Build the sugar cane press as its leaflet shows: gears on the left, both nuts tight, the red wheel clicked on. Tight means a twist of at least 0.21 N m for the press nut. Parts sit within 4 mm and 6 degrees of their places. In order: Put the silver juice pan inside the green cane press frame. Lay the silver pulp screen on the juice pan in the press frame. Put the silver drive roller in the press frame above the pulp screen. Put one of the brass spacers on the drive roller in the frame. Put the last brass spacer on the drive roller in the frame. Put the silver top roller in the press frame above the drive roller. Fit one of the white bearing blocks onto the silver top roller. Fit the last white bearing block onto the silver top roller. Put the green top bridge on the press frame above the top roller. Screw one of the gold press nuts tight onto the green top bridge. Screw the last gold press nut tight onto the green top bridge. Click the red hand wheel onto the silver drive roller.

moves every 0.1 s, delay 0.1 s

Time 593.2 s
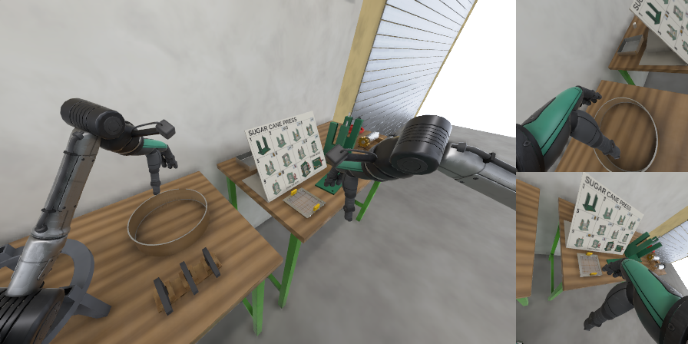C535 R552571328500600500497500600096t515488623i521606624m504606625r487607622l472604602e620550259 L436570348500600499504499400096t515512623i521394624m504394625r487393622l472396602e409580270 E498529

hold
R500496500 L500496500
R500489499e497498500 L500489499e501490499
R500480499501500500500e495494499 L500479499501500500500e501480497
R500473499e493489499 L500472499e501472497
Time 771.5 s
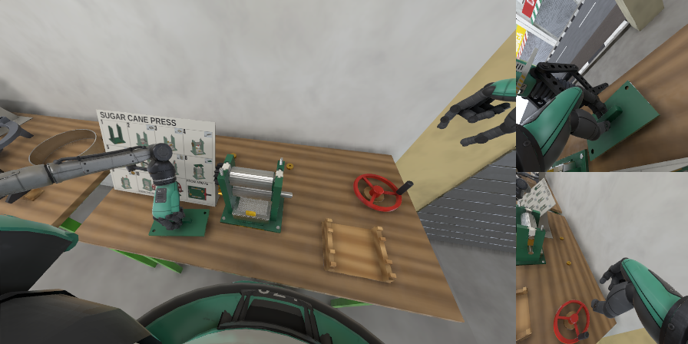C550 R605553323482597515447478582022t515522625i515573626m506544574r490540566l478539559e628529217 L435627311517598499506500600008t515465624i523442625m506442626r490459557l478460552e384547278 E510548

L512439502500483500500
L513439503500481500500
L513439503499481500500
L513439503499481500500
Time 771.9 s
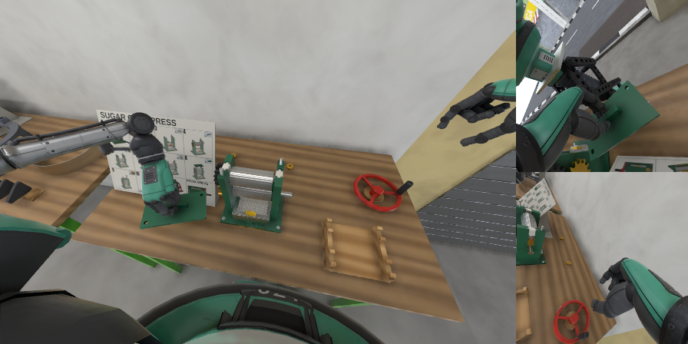C550 R605553323482597515447478582022t515522625i515573626m506544574r490540566l478539559e628529217 L440604312517598503484499599008t515465624i523442625m506442626r490458556l478459551e381540274 E510548

L514439503500481500500
L514440503500480500500
L515441503500479500500
L517443504499477500500
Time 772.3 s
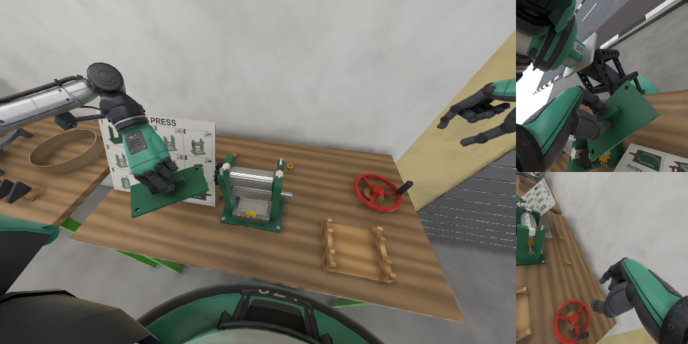C550 R605553323482597515447478582022t515522625i515573626m506544574r490540566l478539559e628529217 L445579314515599508458499591008t515465624i523442625m506442626r490458556l478459551e379535271 E510548

L519453504500474500500
L521465505500471499500
L521478505500471499500
L520487504500473499500
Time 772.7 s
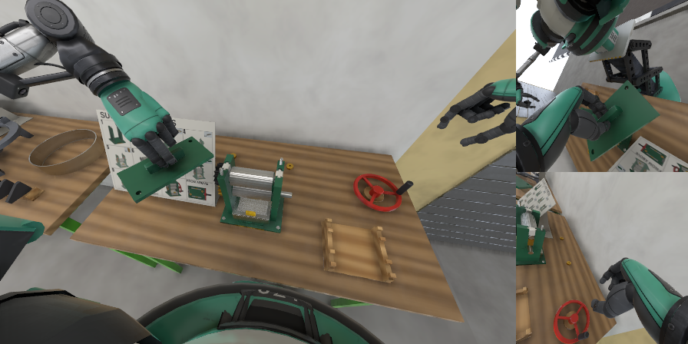C550 R605553323482597515447478582022t515522625i515573626m506544574r490540566l478539559e628529217 L452560316512599513429499570008t516465624i523442625m506442626r490458556l478459551e378532270 E510548

L516494504500477500500
L514498504500480500500
L517499504500477500500
L522499505500471500500
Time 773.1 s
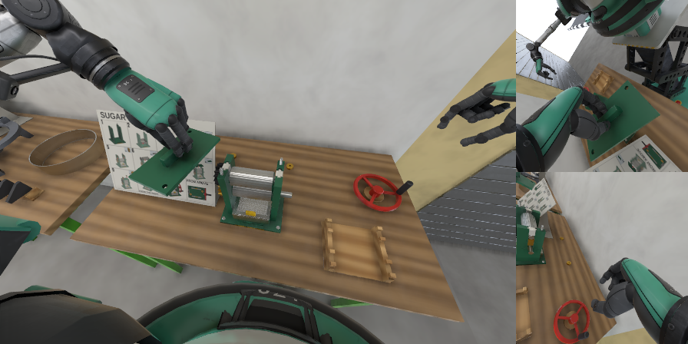C550 R605553323482597515447478582022t515522625i515573626m506544574r490540566l478539559e628529217 L459557318507599515410500543008t516465624i523442625m506442626r490458556l478459551e378531269 E510548

L525499506501466500500t502472488m499515492r500499500l500499499
L527499506501464500500e501497505
L528499506501463500500e504498513
L528499507501462500500
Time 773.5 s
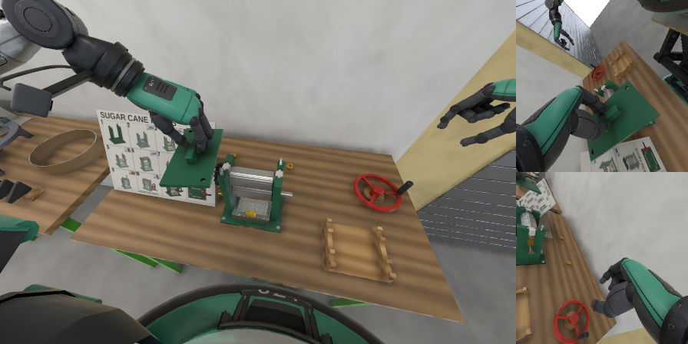C550 R605553323482597515447478582022t515522625i515573626m506544574r490540566l478539559e628529217 L468558320499599517400499500008t515465624i523442625m507442626r490457556l478458551e378531269 E510548

L527500507501462500500
L527498508501463500500
L527498508501463500500
L528498509501462500500
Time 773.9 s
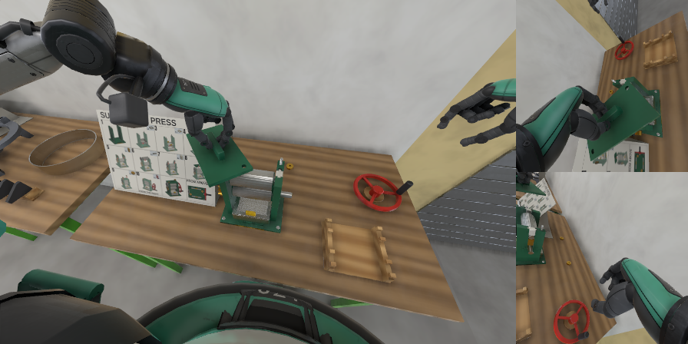C550 R605553323482597515447478582022t515522625i515573626m506544574r490540566l478539559e628529217 L479557323491599514413499451008t516465624i523442625m507442626r490457556l478458551e384531281 E510548

L527498509502462500500
L526499509502464501500
L523504507501468501500
L519509506501474501500
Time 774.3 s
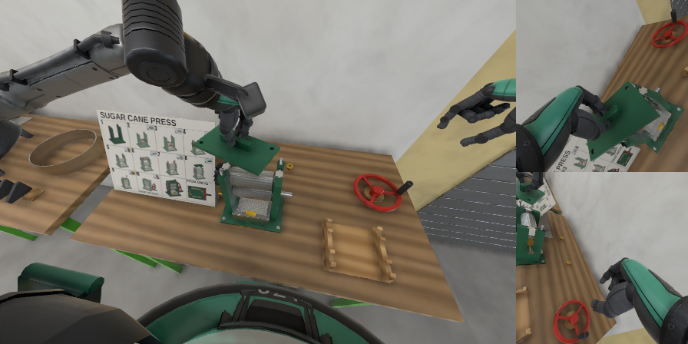C550 R605553323482597515447478582022t515522625i515573626m506544574r490540566l478539559e628529217 L489557326486599508449500414008t516465624i523442625m507442626r490457556l478458551e401532300 E510548

L514515504501480501500e530500518
L509520502500486501500t501473489i499513495m498516492e518496510
L505525501500491500500e511498505
L503528501500495500500e505503502
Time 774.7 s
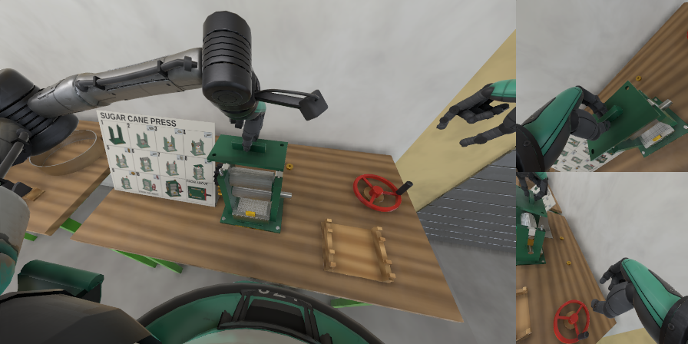C550 R605554323482597515447478582022t515522625i515573626m506544574r490540566l478539559e628529217 L496564327483599504476500403008t516465624i523442625m507442626r490457556l478458551e414532308 E510548

L502519500
L501505500500499500500
L500500499
hold
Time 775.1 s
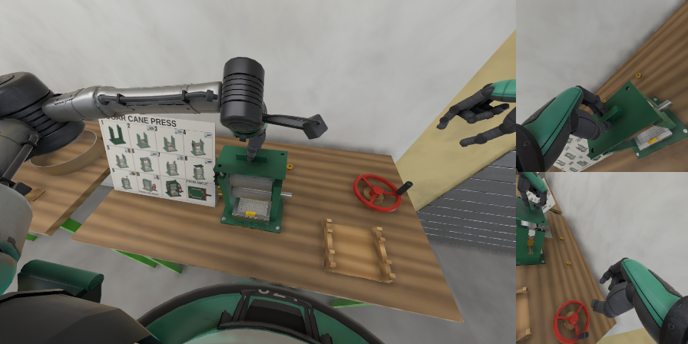C550 R605554323482597515447478582022t515522625i515573626m506544574r490540566l478539559e628529216 L497572328483599503481500402008t515466625i524442625m507443626r490457556l478458551e415533309 E510548

hold
hold
L500498500501500500500
L500499500502501501500
L500501500504501502500t502472488i497511496m498516491
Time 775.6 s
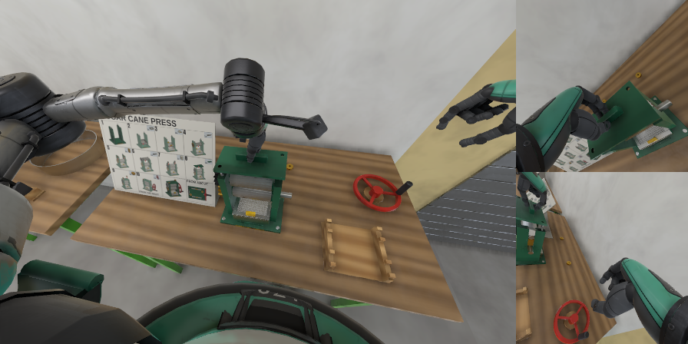C550 R605554323482597515447478582022t515522625i515573626m506544574r490540566l478539559e628529217 L497572328483599503481500402008t515466625i524442625m507443626r490457556l478458551e415533309 E510548

L500503500
L500504500
L500504500i498513495m501514492
L500505500
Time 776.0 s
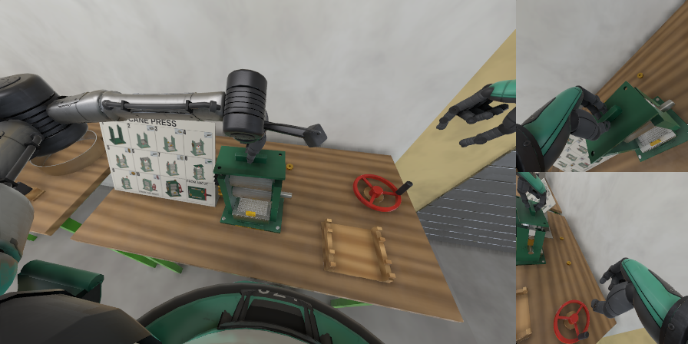C550 R605554323482597515447478582022t515522625i515573626m506544574r490540566l478539559e628529217 L497574328481598507480503402008t515466624i523442626m503444625r490457556l478458551e416534309 E510548

L500505500
L500498500
hold
hold
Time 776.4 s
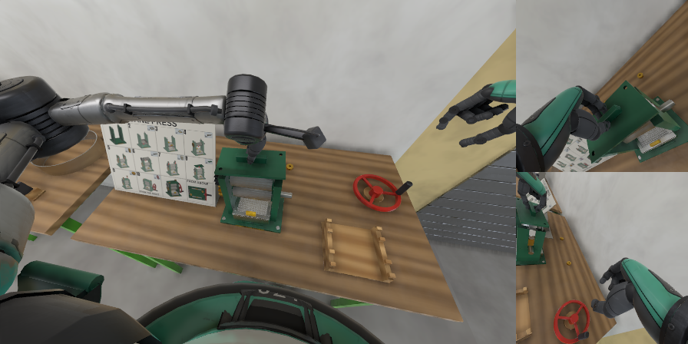C550 R605553323482597515447478582022t515522625i515573626m506544574r490540566l478539559e628529217 L497574329482598507481503402008t516466624i523442626m505443625r490457556l478458551e416534309 E510548

hold
L500499499t500472488
hold
hold
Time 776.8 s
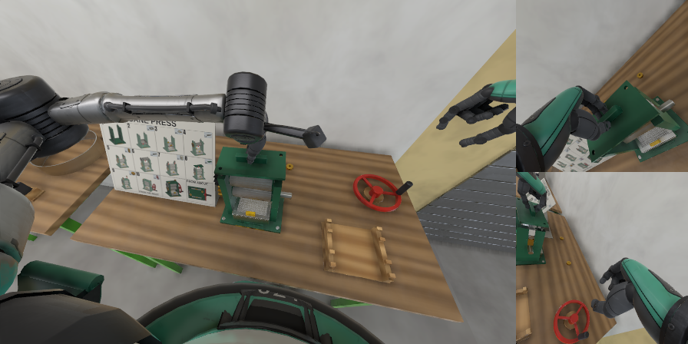C550 R605554323482597515447478582022t515522625i515573626m506544574r490540566l478539559e628529217 L497574328481598507480503402008t516466624i523442626m505443625r490457556l478458551e416534309 E510548

hold
L500500500
hold
hold
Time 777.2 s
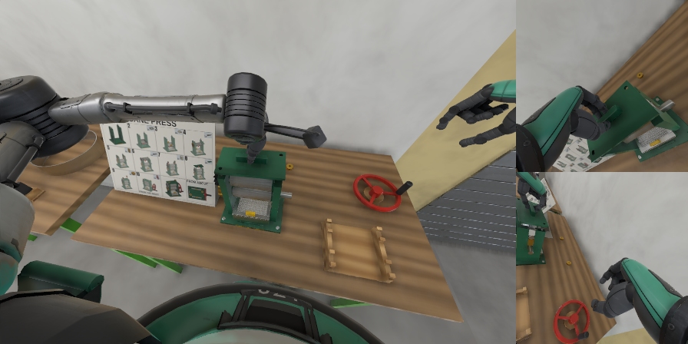C550 R605554323482597515447478582022t515522625i515573626m506544574r490540566l478539559e628529217 L497574328481598507480503402008t515466624i523442626m505443625r490457556l478458551e416534309 E510548

hold
L500499500
L500498499
hold
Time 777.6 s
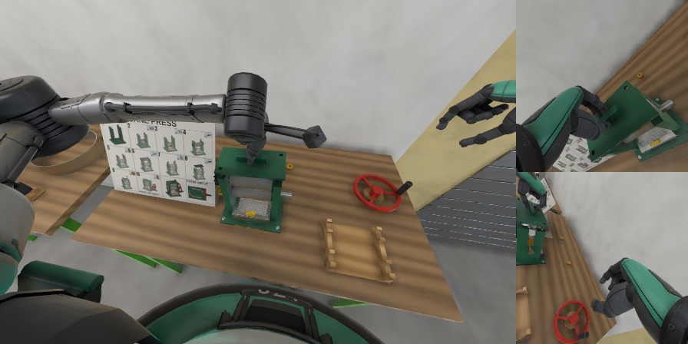C550 R605554323482597515447478582022t515522625i515573626m506544574r490540566l478539559e628529217 L497574328481598507480503402008t515466624i523442626m505443625r490457556l478458551e416534309 E510548

L499497500
L500497502
hold
L501499501
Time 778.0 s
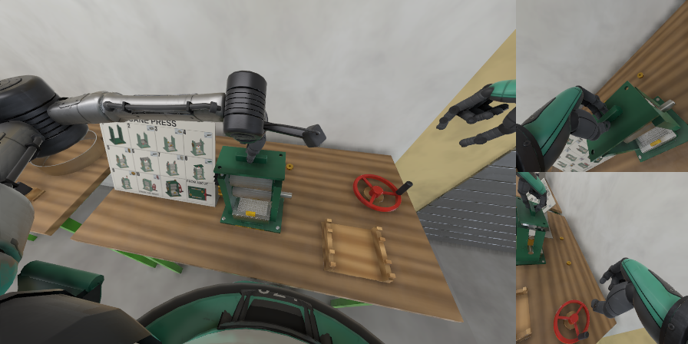C550 R605554323482597515447478582022t515522625i515573626m506544574r490540566l478539559e628529217 L497574329481598507480503402008t515466624i523442626m505443625r490457556l478458551e415534309 E510548

L500500500
hold
L499501499
hold
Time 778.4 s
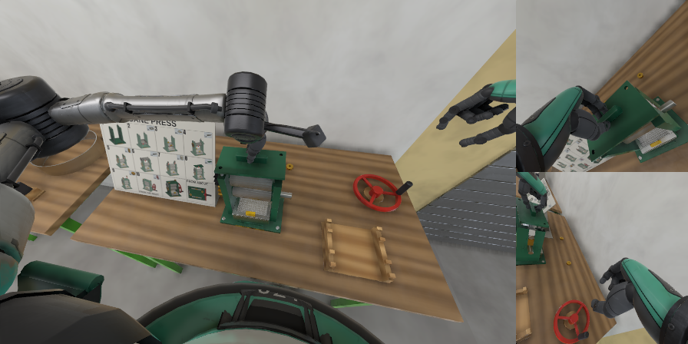C550 R605554323482597515447478582022t515522625i515573626m506544574r490540566l478539559e628529217 L497574329481598507480503402008t515466624i523442626m505443625r490457556l478458551e416534309 E510548

L500501500
L500501500t499473489
L500501500
hold
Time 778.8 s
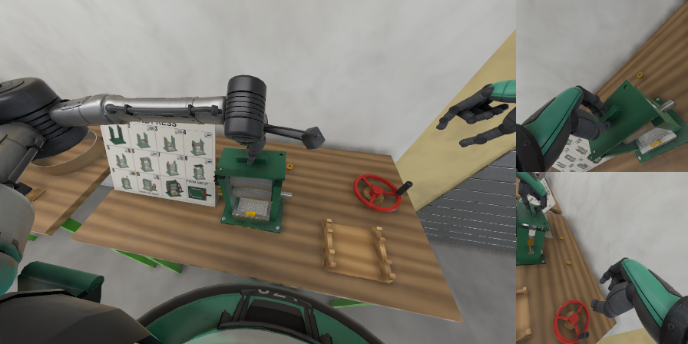C550 R605554323482597515447478582022t515522625i515573626m506544574r490540566l478539559e628529217 L497575329482598507480503402008t515466624i523442625m505443625r490457556l478458551e415535309 E510548

L500500500
L499501500
hold
L500500500500500499500
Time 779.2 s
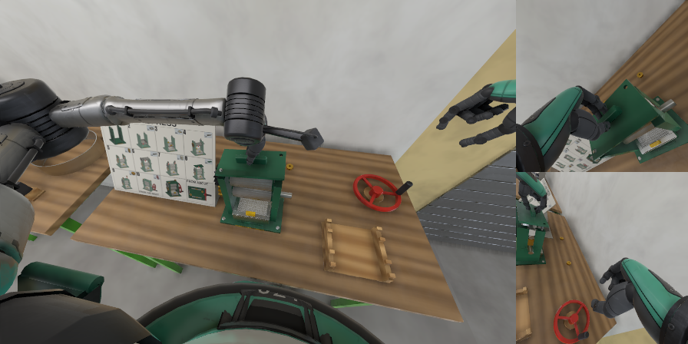C550 R605554323482597515447478582022t515522625i515573626m506544574r490540566l478539559e628529217 L496576329482598507481503402008t514466625i523442625m505443625r490457556l478458551e415535309 E510548

L500500500
L500501500500500499500
L499501500
L499501500500499499500
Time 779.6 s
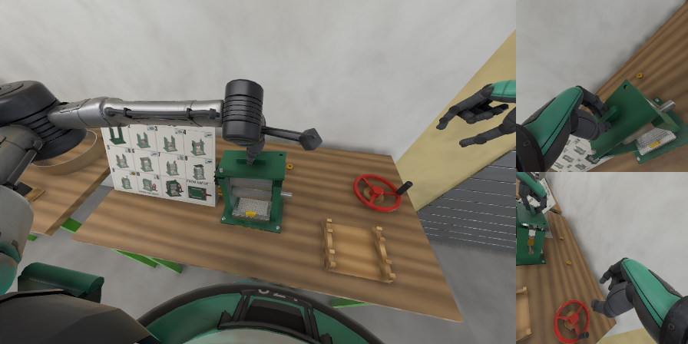C550 R605554323482597515447478582022t515522625i515573626m506544574r490540566l478539559e628529217 L496576329483598507481504402008t514466625i523442625m505443625r490457556l478458551e414536308 E510548

hold
L500500500500499499500
L500500500
L500501500500500499500
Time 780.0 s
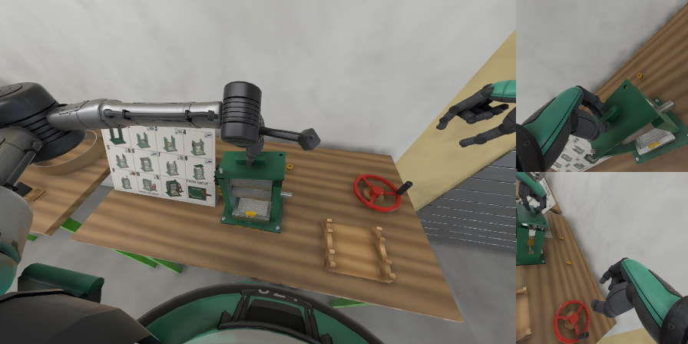C550 R605554323482597515447478582022t515522625i515573626m506544574r490540566l478539559e628529217 L496577329485599507482504402008t514466625i523443625m505443625r490457556l478458551e414536308 E510548

L500501500500500499500
L500501500500499499500
Lt501472488
hold
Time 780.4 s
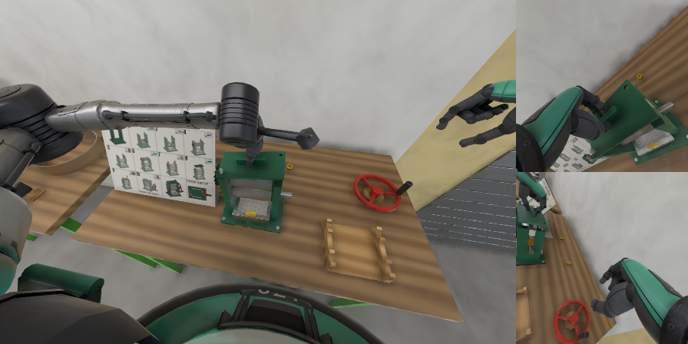C550 R605554323482597515447478582022t515522625i515573626m506544574r490540566l478539559e628529217 L496577329486599507483504402008t514466625i523443625m505443625r490457556l478458551e413536308 E510548

L500500499500500499500
L500499500500500500500
hold
hold
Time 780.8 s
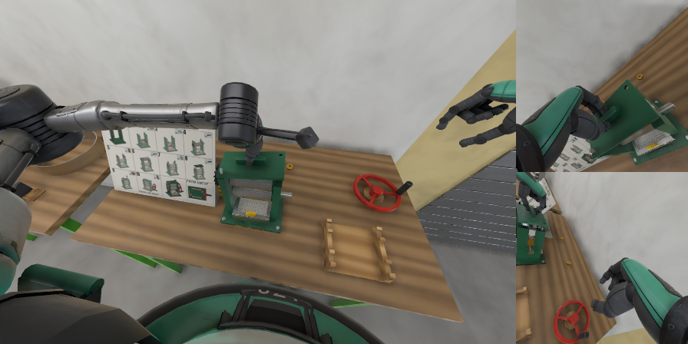C550 R605554323482597515447478582022t515522625i515573626m506544574r490540566l478539559e628529217 L496577329487599506483504401008t514466624i523443625m505443625r490457556l478458551e413537307 E510548

hold
hold
hold
L500501500
L500503500
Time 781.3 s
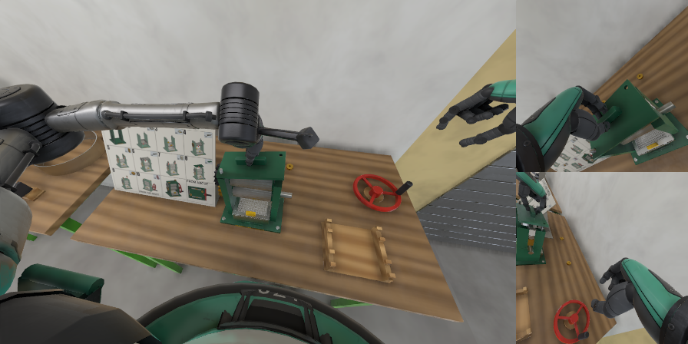C550 R605554323482597515447478582022t515522625i515573626m506544574r490540566l478539559e628529217 L496577329486599506483504401008t514466624i523443625m505443625r490457556l478458551e413537308 E510548

L500505500
L500507500
L500498500
L500498500
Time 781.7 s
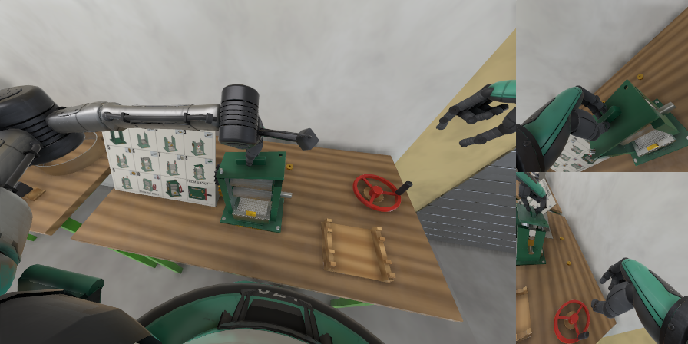C550 R605553323482597515447478582022t515522625i515573626m506544574r490540566l478539559e628529217 L496577330487599507483505402008t513466624i523443625m505443625r490457556l478458551e413537308 E510548

hold
Lt503473489m500515492
hold
hold
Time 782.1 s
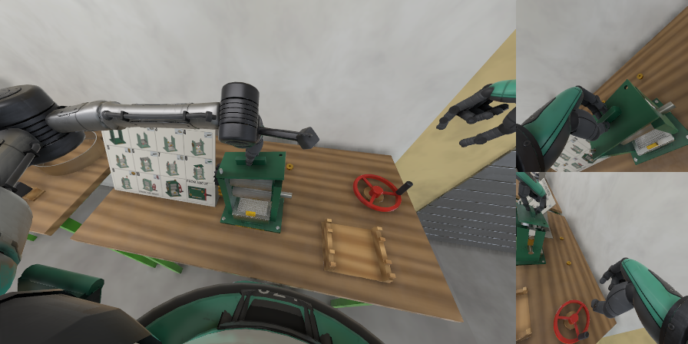C550 R605554323482597515447478582022t515522625i515573626m506544574r490540566l478539559e628529217 L496577329486599506483504401008t513466624i523443625m504443625r490457556l478458551e413537308 E510548

L500500500
L500503500
L500505500
L500507500
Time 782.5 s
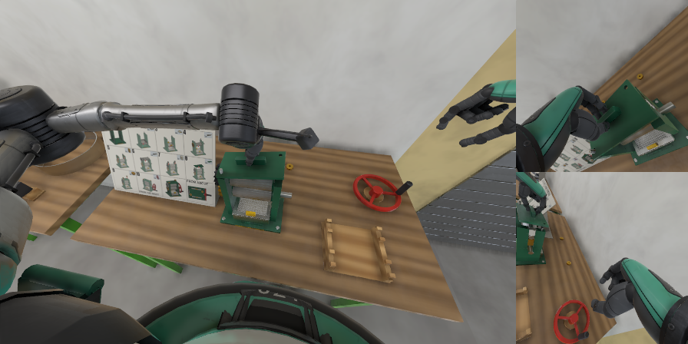C550 R605554323482597515447478582022t515522625i515573626m506544574r490540566l478539559e628529217 L496577329486599507483504402008t513466624i523443625m503443625r490457556l478458551e413537308 E510548

L500499500
L500498500
hold
hold
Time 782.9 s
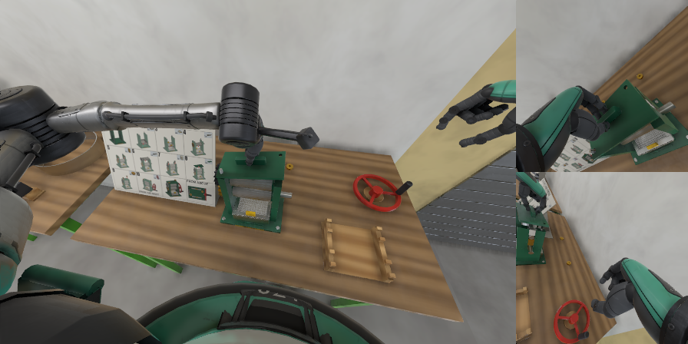C550 R605554323482597515447478582022t515522625i515573626m506544574r490540566l478539559e628529217 L496577329486599506483504402008t513466624i523443625m503443625r490457556l478458551e413537307 E510548

hold
hold
L500500500t503472488i498513494m502516492
L500502500
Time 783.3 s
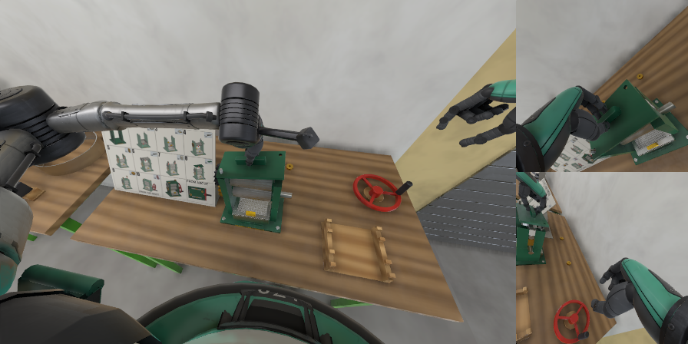C550 R605554323482597515447478582022t515522625i515573626m506544574r490540566l478539559e628529217 L496577329486599506483504402008t513466624i523442625m503443625r490457556l478458551e413537308 E510548

L500504500
L500506499
L501509499
L501499501500500500500
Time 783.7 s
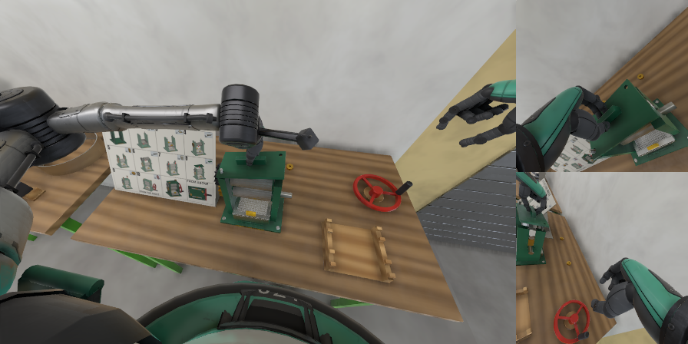C550 R605553323482597515447478582022t515522625i515573626m506544574r490540566l478539559e628529217 L496577330486599507484505401008t514465624i524442625m506443625r490457556l478458551e413537308 E510548

L501498500
Lt504471488i497513495m499515493
hold
hold
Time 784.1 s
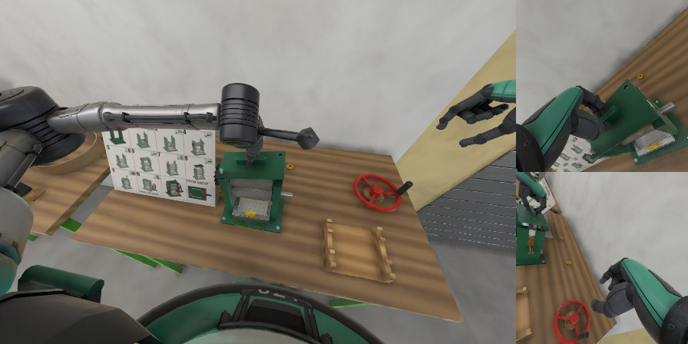C550 R605554323482597515447478582022t515522625i515573626m506544574r490540566l478539559e628529217 L496577329486599507484505401008t514466624i524442625m505443626r490457556l478458551e413537307 E510548

hold
hold
L501499499500500501500
L501497499502500503500
L502496498503500504500
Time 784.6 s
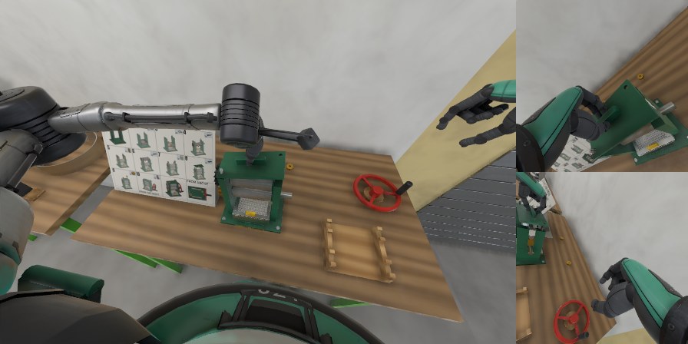C550 R605553323482597515447478582022t515522625i515573626m506544574r490540566l478539559e628529217 L496577329485599507483505401008t514465624i523442625m505443626r490457556l478458551e414537308 E510548

L502495498503500504500
L502495498502501504500
L502494498501502504500
L502495498500503503500
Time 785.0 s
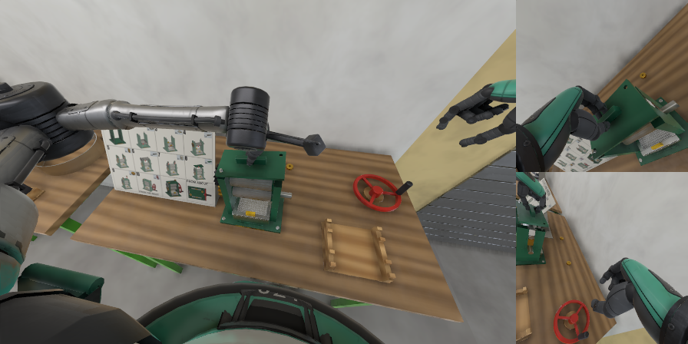C550 R605554323482597515447478582022t515522625i515573626m506544574r490540566l478539559e628529217 L496576329480597511482507402008t514465624i523442625m505443626r490457556l478458551e416536309 E510548

L501497498500502502500
Lt503472488m501515492
hold
hold
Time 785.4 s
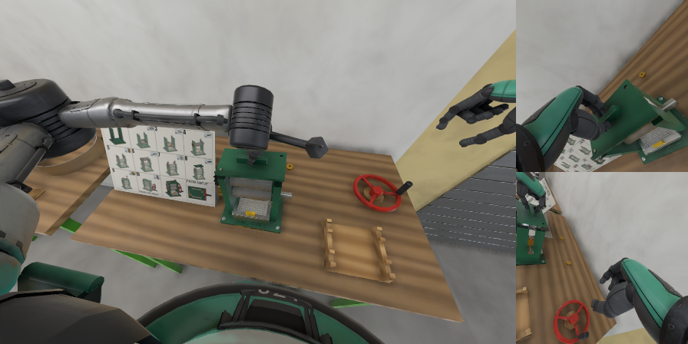C550 R605554323482597515447478582022t515522625i515573626m506544574r490540566l478539559e628529217 L497575328478597511480507402008t514465624i523442625m507443626r490457556l478458551e418536310 E510548

L500498500499501500500
hold
L501499500499501500500
L501500500500501501500
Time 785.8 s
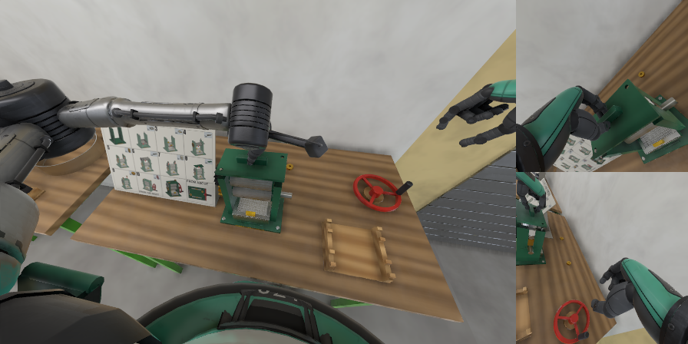C550 R605554323482597515447478582022t515522625i515573626m506544574r490540566l478539559e628529217 L497575328478597510479506402008t515466624i524442625m509443626r490457556l478458551e417536310 E510548

L501501500500501503500
L502502500499500503500
L502503500499500503500
L502504500499500502500t501472488
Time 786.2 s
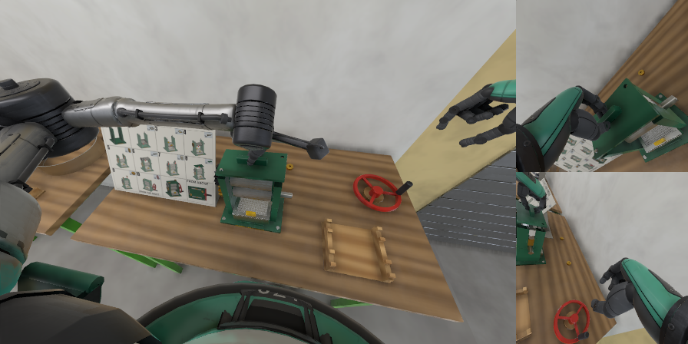C550 R605553323482597515447478582022t515522625i515573626m506544574r490540566l478539559e628529217 L497576329475596510478504402008t515466624i523442625m509443626r490457556l478458551e419536310 E510548

L502505500500500502500
L501504499
L500505499
L500504499
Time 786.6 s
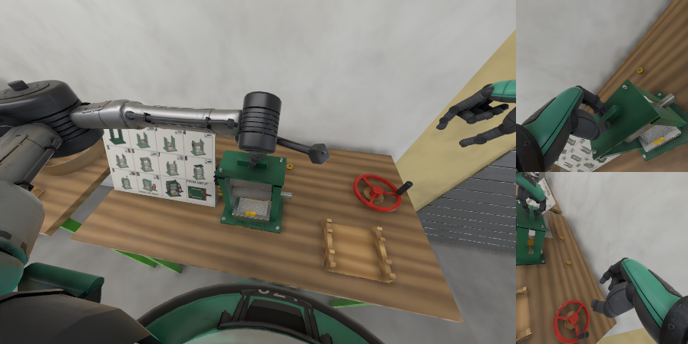C550 R605554323482597515447478582022t515522625i515573626m506544574r490540566l478539559e628529217 L497578328472596509478503402008t515466624i523442625m509443626r490457556l478458551e420536311 E510548

L500505500
hold
hold
L500500499t500473489i498511496
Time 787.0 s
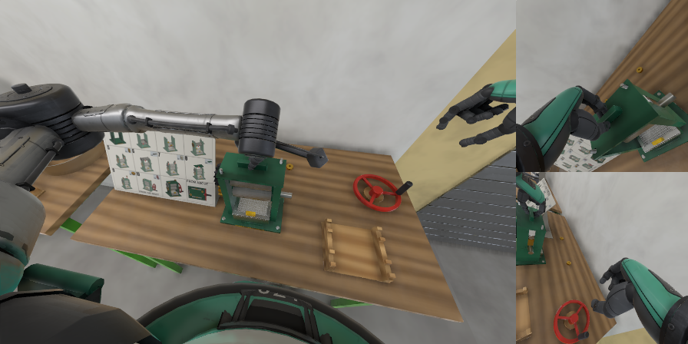C550 R605554323482597515447478582022t515522625i515573626m506544574r490540566l478539559e628529217 L497580328473596510478504402008t515466624i523442625m509443626r490457556l478458551e420537311 E510548

L500501500t500487496i499506498m498507497
Lt500501500i500500499m500501500
Li500499500m500499500
Lt500501500i500498500m501498500
Lt500501499i500498500m500498499
L500500499t500503500i500497500m500497500
Lt500508499i500491500m499490499r500501504l500501501
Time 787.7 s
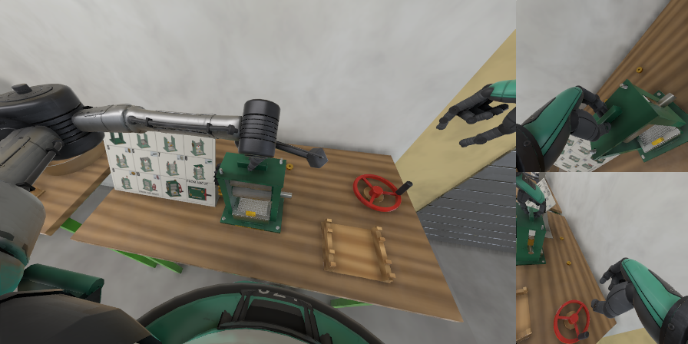C550 R605554323482597515447478582022t515522625i515573626m506544574r490540566l478539559e628529217 L497580329473596510478504402013t515469625i524440625m509441626r490457556l478458551e420537311 E510548

Lt500513500i500486501m499486500l501502505
Lt500510500i500488500m498488500r500502507l501503505
Ll501502506
Li500498500r500499503l500500503
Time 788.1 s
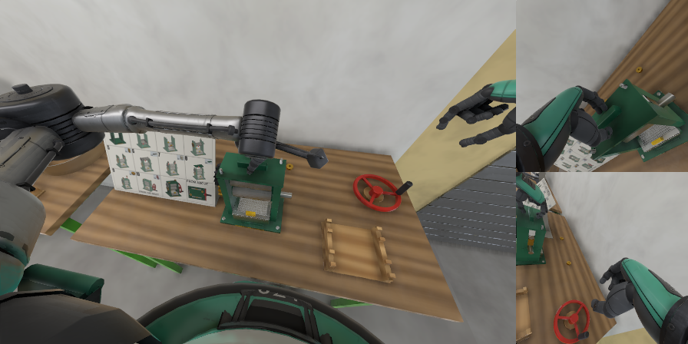C550 R605554323482597515447478582022t515522625i515573626m506544574r490540566l478539559e628529217 L497580328473596510478504402037t514479624i524428626m508428625r490459560l478460554e420537311 E510548

Lr500500502l500500503
Lr500500502
L500499500
L499492501l501500501
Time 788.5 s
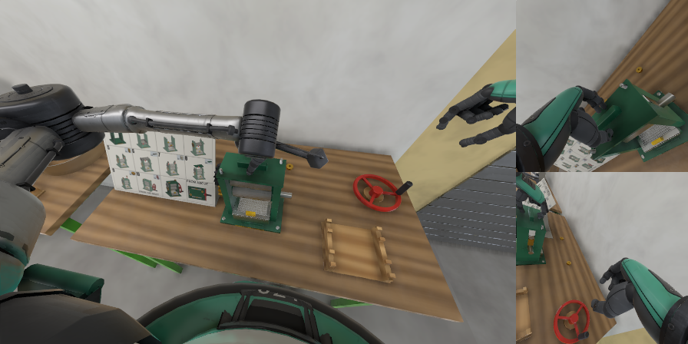C550 R605554323482597515447478582022t515522625i515573626m506544574r490540566l478539559e628529217 L497580328473596510478504402040t514481624i524426626m507426626r490459565l478461559e420537311 E510548

L499482503500499500500r500501501e500486501
L496478509500495499500e499478501
L494480516500491498500e498480500
L488488528500484496500e495491498
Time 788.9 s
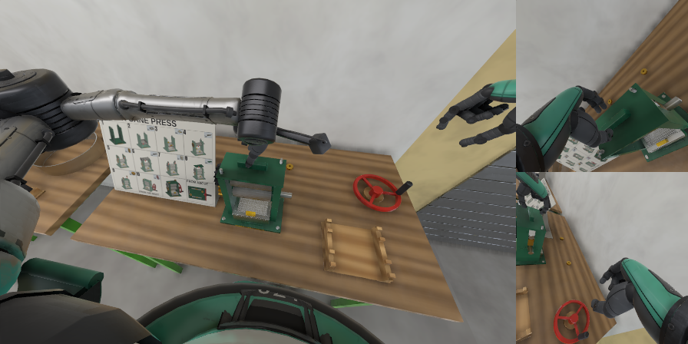C550 R605553323482597515447478582022t515522625i515573626m506544574r490540566l478539559e628529217 L496574331473596509482504402040t514481624i524426626m507426626r490460566l479461559e420532311 E510548

L484493541500478495500e498497499
L479498551500472493500e500502500
L477500556500469493500e501504501
L477498556501469493500e506502502
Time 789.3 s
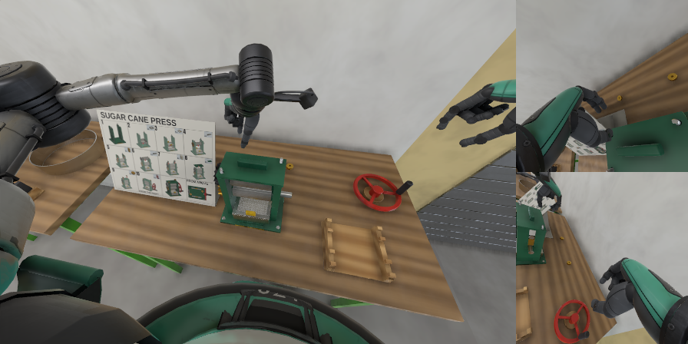C550 R605553323482597515447478582022t515522625i515573626m506544574r490540566l478539559e628529217 L490571347480598500515503401040t514481624i524426626m507426626r490460566l479461559e419530310 E510548

L478499553502471493500e509502503
L482500543503476495500e511502504
L487501531503482496500
L490504525503485497500
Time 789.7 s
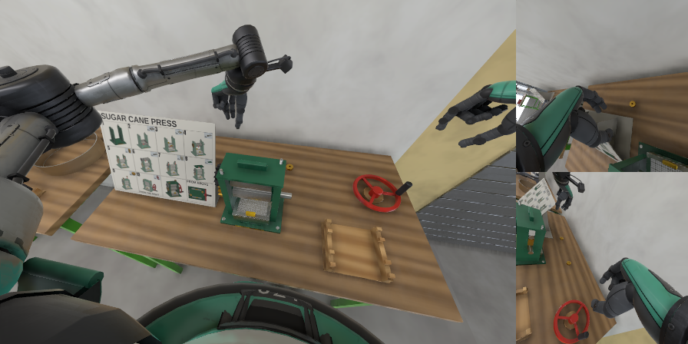C550 R605554323482597515447478582022t515522625i515573626m506544574r490540566l478539559e628529217 L482572367489599495550502414040t514481624i524426626m507426626r490460566l479461559e422532312 E510548

L489509527502485497500
L489519527502485497500
L490530523502487498500
L492543519502489498500
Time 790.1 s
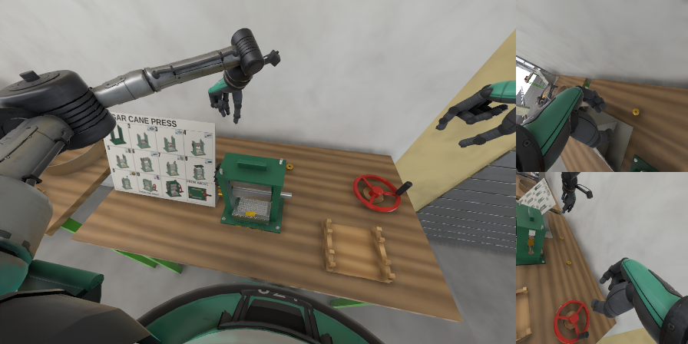C550 R605554323482597515447478582022t515522625i515573626m506544574r490540566l478539559e628529217 L478577377494600496567501426040t514481624i524426626m507426626r490460566l479461559e426534313 E510548

L492552518502489498500e511520501
L493558519503489498500e515521501
L492559519503489498500e518523500
L493559519503490498500e522527498
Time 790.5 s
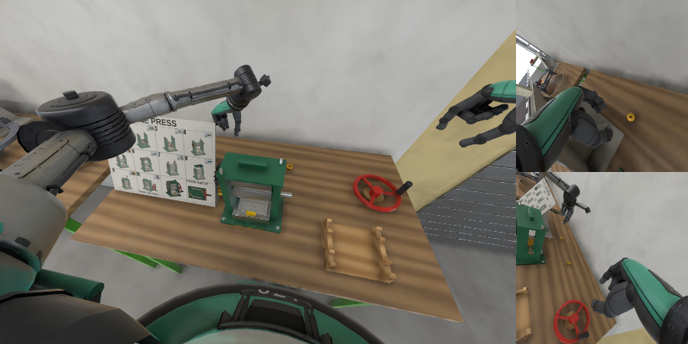C550 R605554323482597515447478582022t515522625i515573626m506544574r490540566l478539559e628529217 L475598385497600497578501437040t514481624i524426626m507426626r490460566l479461559e431541313 E510548

L493558518502490498500
L495551514502492498500
L497541509502495499500
L499526504
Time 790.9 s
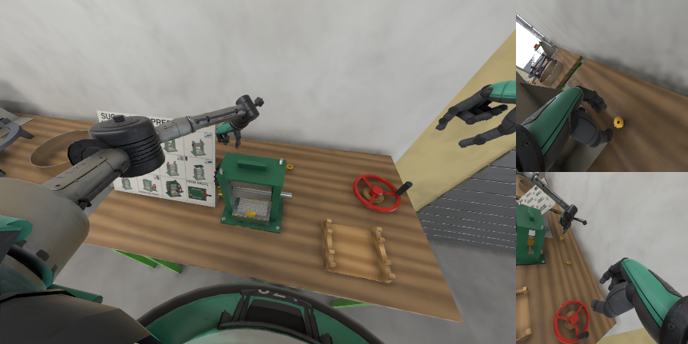C550 R605554323482597515447478582022t515522625i515573626m506544574r490540566l478539559e628529217 L472620391500600499585500448040t514481624i524426626m507426626r490460566l479461559e441552312 E510548

L500511501501499500500
hold
hold
L500500500
L500502500t501503500i500497500m500497500
